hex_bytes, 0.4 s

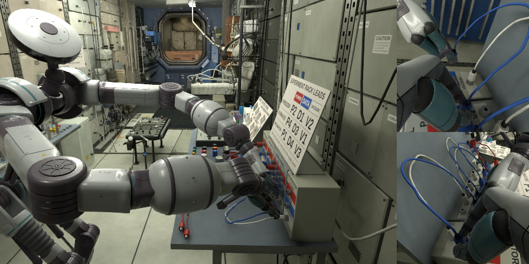R 245 537 775, 65 76 -3, 4 0 100, 5, tips 23 41 153, 24 75 155, 8 56 78. L 284 539 918, 70 71 -4, 6 0 100, 2, tips 23 -43 153, 24 -75 155, 9 -56 79. Base. Camera 653, 0 32 95, 100 1 0

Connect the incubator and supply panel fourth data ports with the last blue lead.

800800800800800800FF78008008008008008008008008008287CD78D800800800FFF80E8048058008117FE800800800801800801
